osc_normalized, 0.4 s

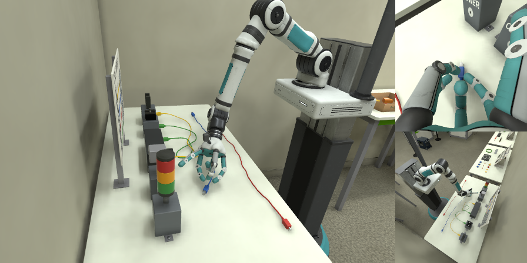R 608 279 45, 33 68 -65, 12 -72 -69, 18, tips 0 -16 143, 111 -36 130, 8 11 146, 12 -17 93, -27 -9 147. Base. Camera 838 958 597, -23 -86 -46, -97 24 5

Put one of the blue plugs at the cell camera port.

[0.017, 0.014, -0.026, -0.016, -0.038, -0.097, 0.79, 0.000, 0.007, -0.010, 0.000, 0.000, 0.000, 0.000, 0.000, 0.000, 0.000, 0.000, 0.000, 0.000, 0.000, 0.000, 0.000, 0.000, 0.000]
